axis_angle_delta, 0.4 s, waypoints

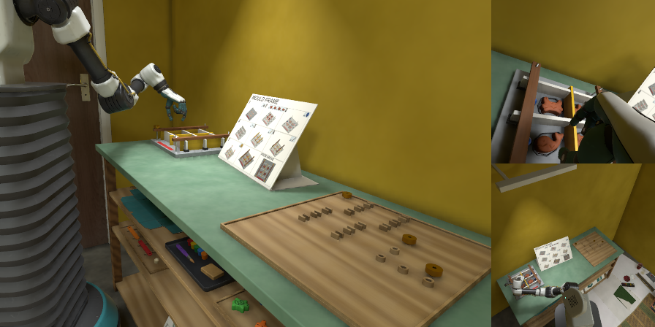R 490 -460 911, 0 -1 -100, 4 -100 1, 22, tips 16 21 124, 15 73 125, 6 43 74, -10 40 66, -22 40 59. Base. Camera -1021 -608 1126, 96 -11 -27, -10 -99 5

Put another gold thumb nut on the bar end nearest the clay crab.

position: 0.0 0.1 0.0; gripper: 2.3; thumb: 0.0 0.0 0.0; index: 0.0 0.0 0.0; middle: 0.0 0.0 -0.1; ring: 0.0 0.0 -0.1; little: 0.0 0.0 0.0
base: -0.8 -0.5 -0.4
